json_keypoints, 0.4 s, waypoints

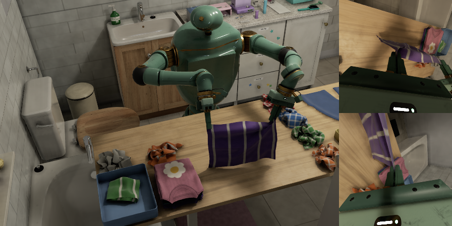R 632 -186 242, 62 -10 -78, 76 -13 63, 2. L 685 90 250, 18 -42 -89, -12 -91 40, 2. Base. Camera 1736 -584 1243, -77 16 -62, 26 96 -7
{"right": {"points": [557.0, -173.0, 334.9, 623.2, -184.1, 234.8, 640.0, -187.0, 248.7]}, "left": {"points": [663.7, 139.9, 356.5, 683.4, 79.9, 253.9, 686.1, 99.9, 245.1]}, "base": [0.0, 0.0, 0.000]}

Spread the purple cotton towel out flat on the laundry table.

{"right": {"points": [507.2, -164.4, 294.1, 574.6, -171.2, 194.4, 592.1, -174.3, 209.1]}, "left": {"points": [630.1, 148.3, 318.3, 644.9, 89.6, 214.0, 647.3, 110.6, 205.0]}, "base": [0.3, 0.0, 0.000]}
